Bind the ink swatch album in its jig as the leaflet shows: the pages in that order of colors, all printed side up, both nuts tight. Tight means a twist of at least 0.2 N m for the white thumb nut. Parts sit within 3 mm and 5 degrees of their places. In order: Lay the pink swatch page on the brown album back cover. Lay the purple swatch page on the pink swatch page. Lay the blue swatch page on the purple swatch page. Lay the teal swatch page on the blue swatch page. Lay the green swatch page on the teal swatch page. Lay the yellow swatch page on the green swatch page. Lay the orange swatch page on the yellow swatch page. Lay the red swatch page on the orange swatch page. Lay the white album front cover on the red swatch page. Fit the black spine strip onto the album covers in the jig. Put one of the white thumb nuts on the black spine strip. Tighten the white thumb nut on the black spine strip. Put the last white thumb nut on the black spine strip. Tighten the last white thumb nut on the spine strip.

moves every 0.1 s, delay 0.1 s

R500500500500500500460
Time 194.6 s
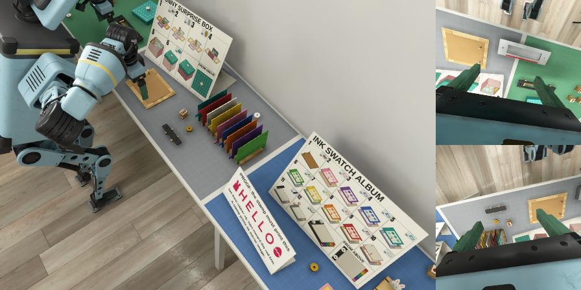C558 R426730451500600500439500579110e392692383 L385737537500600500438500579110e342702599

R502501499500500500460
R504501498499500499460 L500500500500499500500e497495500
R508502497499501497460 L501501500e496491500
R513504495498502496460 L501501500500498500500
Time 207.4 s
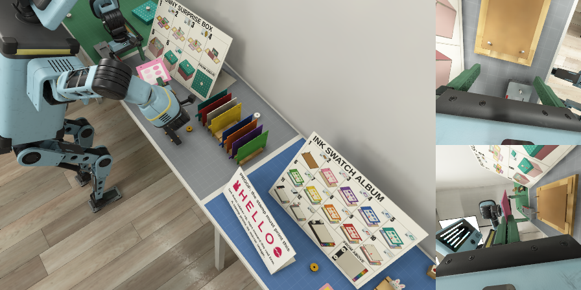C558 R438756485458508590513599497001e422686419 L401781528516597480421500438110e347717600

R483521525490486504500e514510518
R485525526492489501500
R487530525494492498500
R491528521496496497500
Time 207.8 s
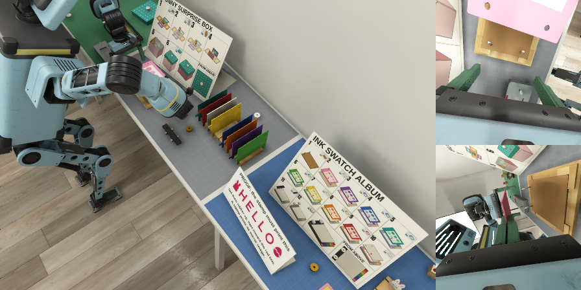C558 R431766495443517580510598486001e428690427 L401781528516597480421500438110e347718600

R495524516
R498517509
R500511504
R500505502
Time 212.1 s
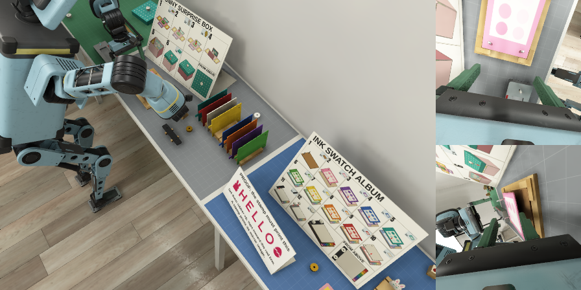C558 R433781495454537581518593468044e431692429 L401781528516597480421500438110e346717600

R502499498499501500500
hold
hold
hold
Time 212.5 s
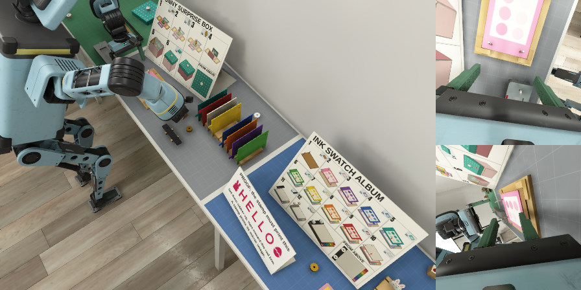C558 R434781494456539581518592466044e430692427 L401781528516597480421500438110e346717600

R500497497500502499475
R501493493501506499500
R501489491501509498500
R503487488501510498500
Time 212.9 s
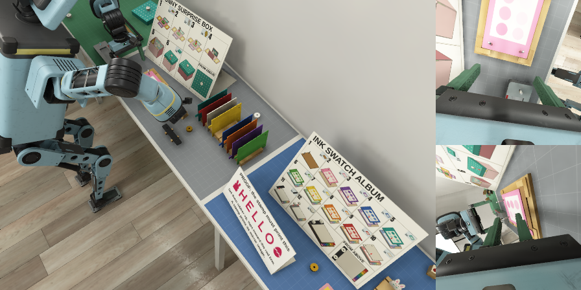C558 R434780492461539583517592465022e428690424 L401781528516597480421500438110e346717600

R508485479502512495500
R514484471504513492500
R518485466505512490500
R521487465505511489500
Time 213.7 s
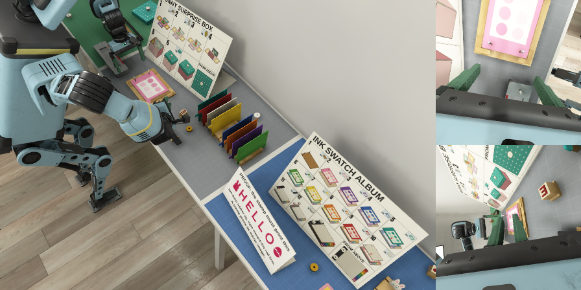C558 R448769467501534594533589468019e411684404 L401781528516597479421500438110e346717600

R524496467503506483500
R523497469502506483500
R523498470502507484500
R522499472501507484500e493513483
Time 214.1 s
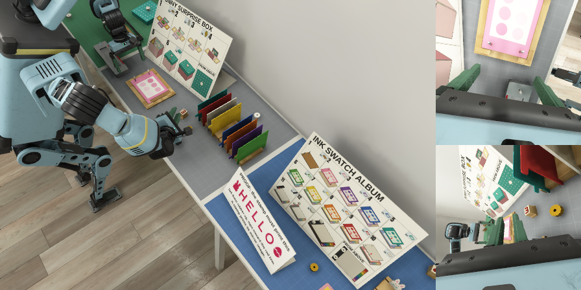C558 R458767453517528594551579467019e407687397 L401781528516597480421500438110e346717600

R522500473500506483500
R522500473499506483500
R521501474499506484500
R521501475499506483500
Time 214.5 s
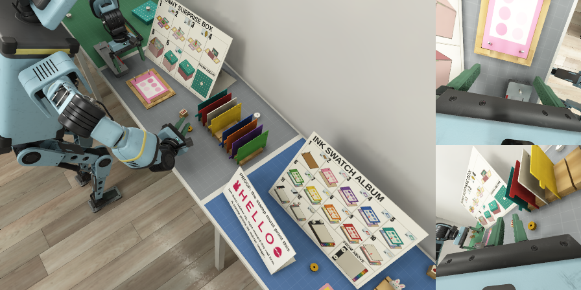C558 R468767441532522592566565461019e404692391 L401781528516597480421500438110e346717600

R520502477498506483500
R519502477497507484500
R519503477497507484500
R518503478497507484500
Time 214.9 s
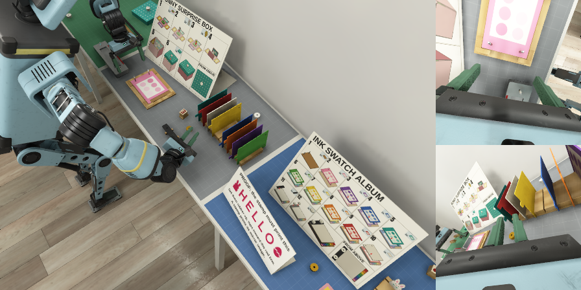C558 R476768430545516588576546453019e404698387 L401781528516597480421500438110e346717600

R518504479496508484500
R518504480495508484500
R518505481495508485500
R518505481495509486500
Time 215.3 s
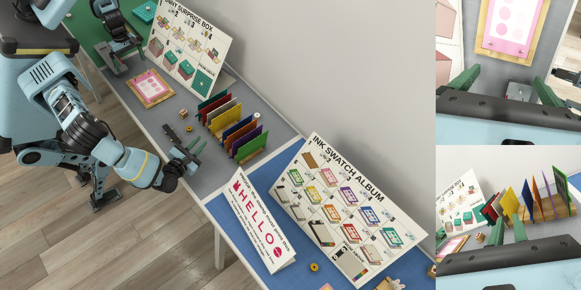C558 R484770421557509582578524443019e404704384 L401781528516597480421500438110e346717600

R519506481495510487500
R520507481495511487500
R522510482496513490500
R525512484497515494500
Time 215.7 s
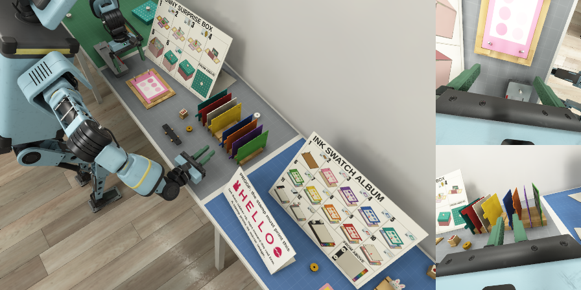C558 R492772413570502572572504430019e405711383 L401781528516597480421500438110e346717600

R530511495498512497500
R533510507499508499500
R529506513
R523502514
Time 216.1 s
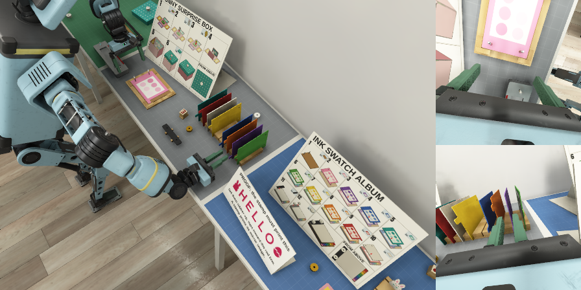C558 R505777413580500560560500420019e408719383 L401781528516597480421500438110e346717600

R518499513
R515499512
R512500510
R511500508
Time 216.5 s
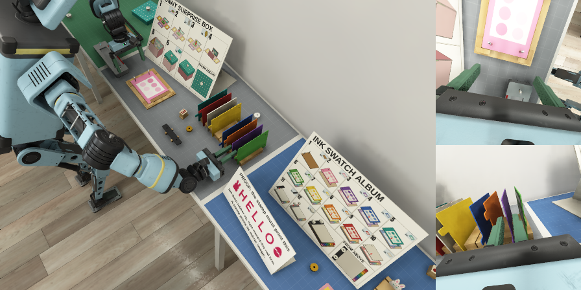C558 R513777418580500560560500420019e411725384 L401781528516597480421500438110e346717600

R508500506
R505500504
hold
R501500501
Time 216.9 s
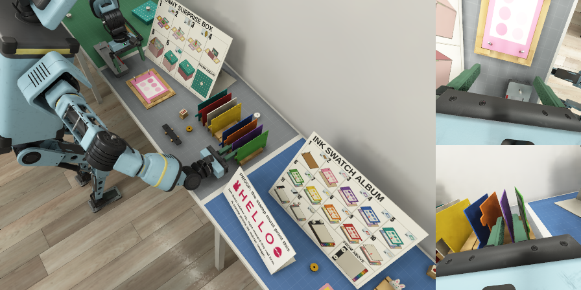C558 R516777420580501560560500420019e412727385 L401781528516597480421500438110e346717600

hold
hold
R500500500500500500481
hold
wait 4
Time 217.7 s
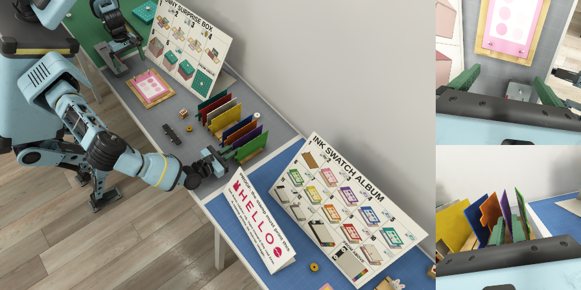C558 R516777421580501560560500420007e412728385 L401781528516597480421500438110e346717600

hold
hold
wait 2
R500496500
R499491500
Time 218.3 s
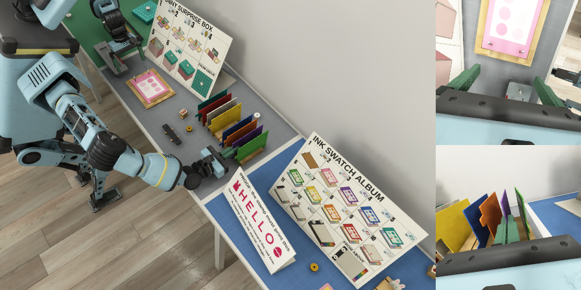C558 R516777420580501560560500420001e412728385 L401781528516597480421500438110e346717600

R499482500
R499475499e492486495 L500500500
R496466497
R491461494
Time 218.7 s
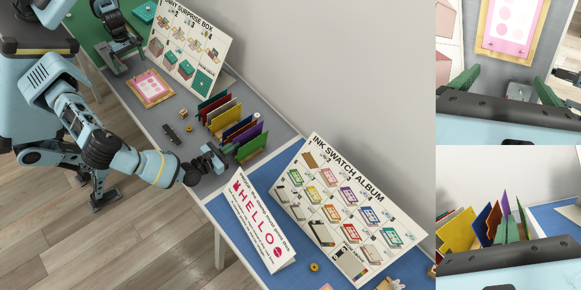C558 R515769420580501560560500420001e410723384 L401781528516597480421500438110e346717600

R487457490
R484456489501500500500
R482458493502498501500
R480464499504496503500
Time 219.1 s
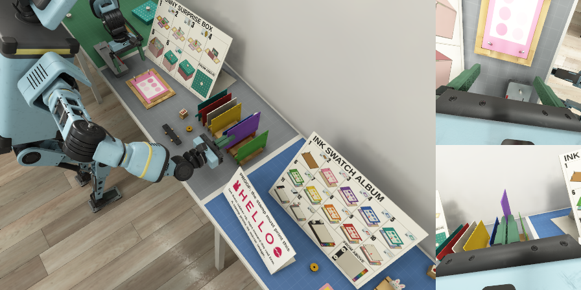C558 R509750416580500560560501420001e403709382 L401781528516597480421500438110e346717600

R478476509507493505500
R477489517509490507500
R477497521510488509500
R477499522510488510500
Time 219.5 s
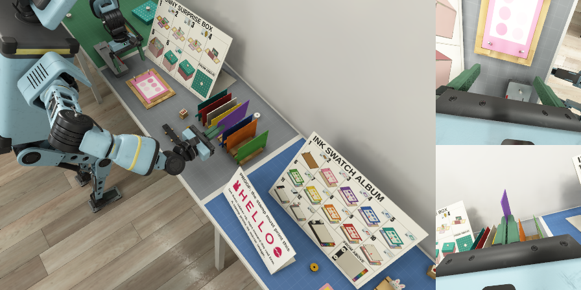C558 R500741421573500569568514428001e397698382 L401781528516597480421500438110e347717600

R477500522509488510500
R477500522508488510500
R478500522508488511500
R478501522508488511500
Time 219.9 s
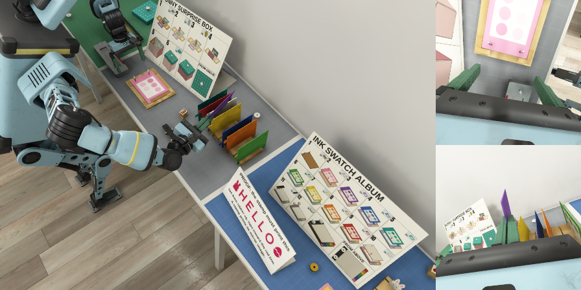C558 R490741430559501580575534444001e396694384 L401781528516597480421500438110e347717600

R478502521508488511500
R478503521507487512500
R479503521506487512500
R479503521505488512500e503500502
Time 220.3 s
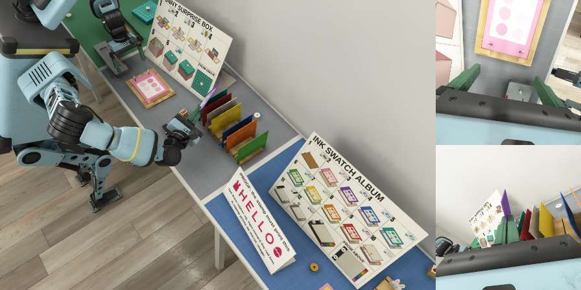C558 R481742439544500590576553463001e397693386 L401781528516597480421500438110e347717600

R479503521505488512500
R479503521505488512500
R480504521504488513500
R480504520503488513500
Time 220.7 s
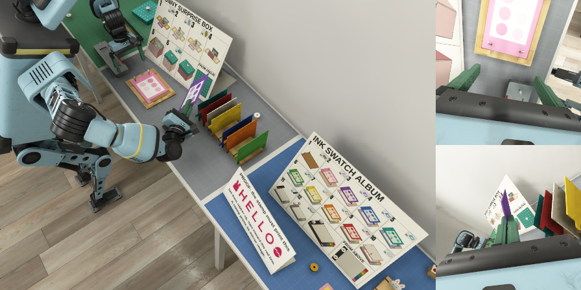C558 R472744448527500596570569480001e399692387 L401781528516597480421500438110e347717600

R480505520502488513500
R480505520502488513500
R480505521502488513500
R480506521501487513500
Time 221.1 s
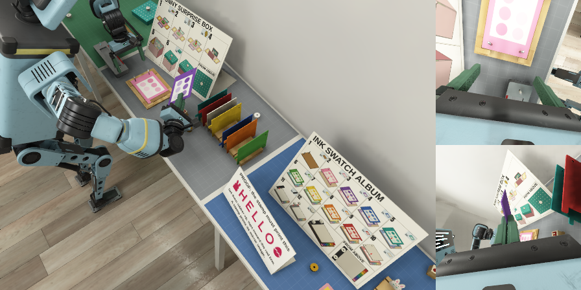C558 R463746457510500600557582494001e403692390 L401781528516597480421500438110e347717600

R480506520499487513500
R481507520498488513500
R481507520497488512500
R481508520497488512500
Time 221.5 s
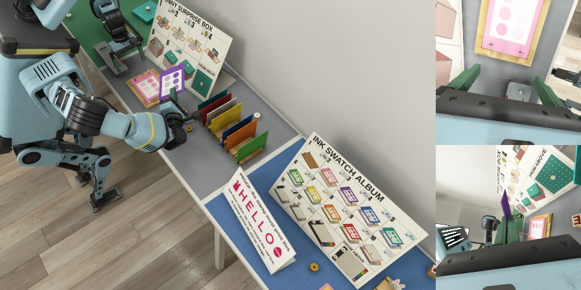C558 R455749466491502600541591502001e407693392 L401781528516597480421500438110e347717600

R481509521496487512500
R481509521495487512500e512507507
R481510521494488511500
R480511522493488510500
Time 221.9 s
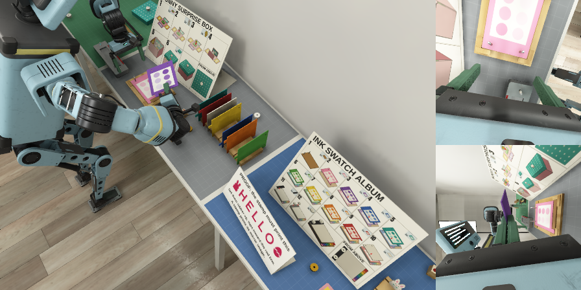C558 R446752475472505596523597502001e412695396 L401781528516597480421500438110e347717600

R480513523492487509500
R481515523491487509500e520499525
R480520525490487507500e524496535
R479524529490486504500
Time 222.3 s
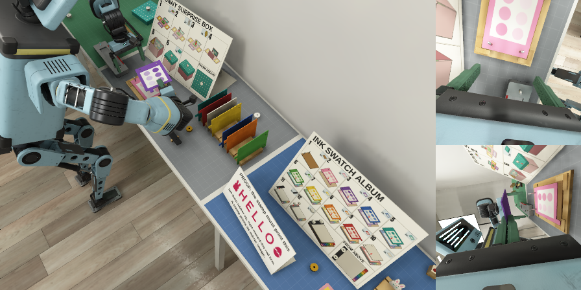C558 R438759485453511588510599493001e420697403 L401781528516597480421500438110e347717600

R481527529492489500500e523501539
R485529527494493498500e520501540
R490527522497496498500
R495523516499499498500
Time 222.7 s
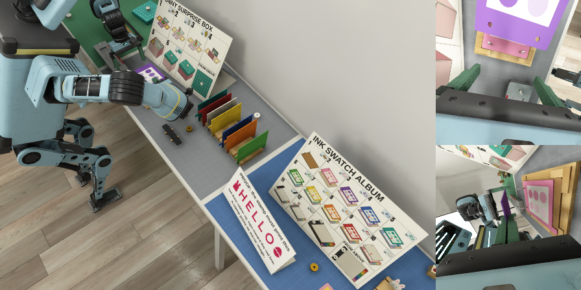C558 R430770497441519578511598484001e430697420 L401781528516597480421500438110e347717600

R498517509
R500511504
R500505502
hold
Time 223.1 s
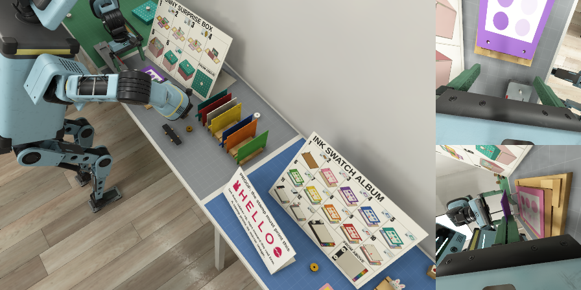C558 R429777501441520578513598484001e433701425 L401781528516597480421500438110e347717600

hold
hold
R500501499
R500502499
R500503499
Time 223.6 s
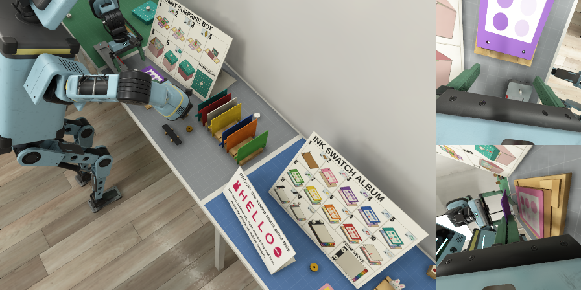C558 R429777501441521578513598484001e434702425 L401781528516597480421500438110e347717600

R500503500
R500504500
R501505500
R501506500
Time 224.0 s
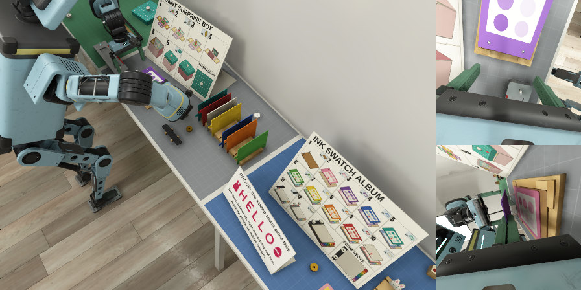C558 R429779501441521578513598484001e434703425 L401781528516597480421500438110e346717600

R500506500
R500505500
R500504500
R500503500
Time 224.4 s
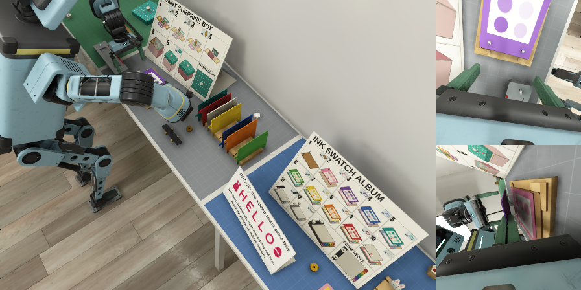C558 R429781501441520578513598484001e435704426 L401781528516597480421500438110e346717600

hold
hold
R500500500499500500540
R500500500499500500540
R500500500500500500537
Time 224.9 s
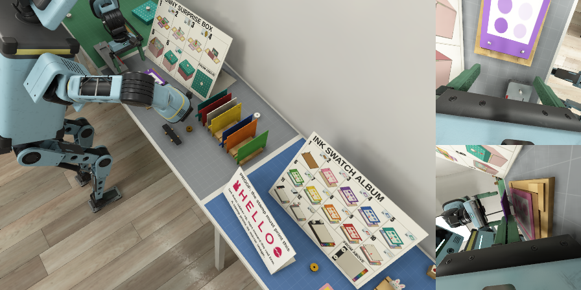C558 R429782501441521578513598483007e435705426 L401781528516597480421500438110e346717600

hold
hold
hold
hold
R501500499498501499500
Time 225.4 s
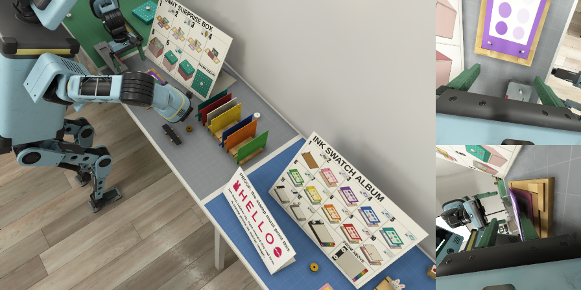C558 R429782501441521578513598483044e435705426 L401781528516597480421500438110e347717600

R503500496496503498500
R504500493495505497500
R505500491493506495500
R506500489492507495500
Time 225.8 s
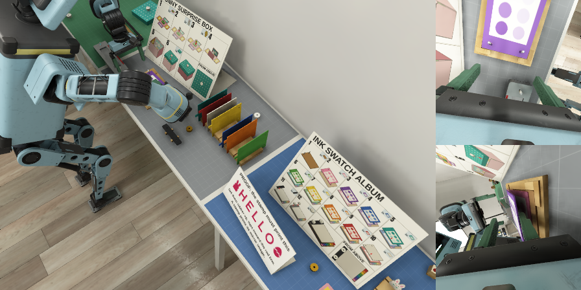C558 R431782499446527580515596477044e434702425 L401781528516597480421500438110e347717600

R506500488493506495500
R506501489495504497500
R505500492497502498500
R503500495498501499500
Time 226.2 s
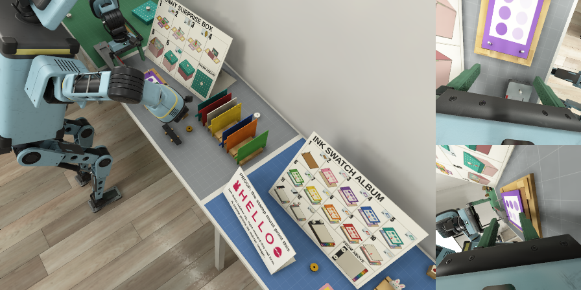C558 R433782494454538581518593467044e430695422 L401781528516597480421500438110e346717600

hold
hold
hold
R501496497500503500475
R501493494500507500500
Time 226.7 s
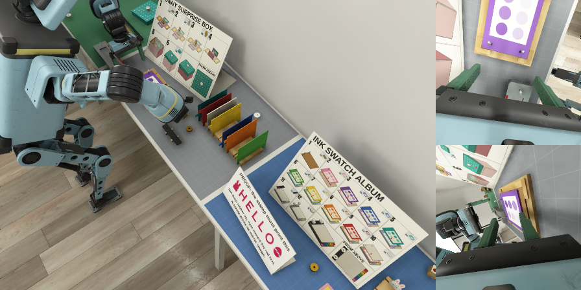C558 R434782493455539580519592466044e429694422 L401781528516597480421500438110e346717600

R500490492500509500500
R501488489501511500500
R506485483501514500500
R511484476502516500500
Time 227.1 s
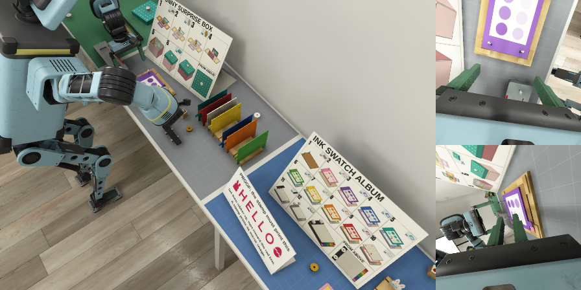C558 R434778490466539585515592464019e424690416 L401781528516597480421500438110e346717600

R516484470504516497500
R520487466505516495500e476495473
R523489465506515492500
R523490466507513490500
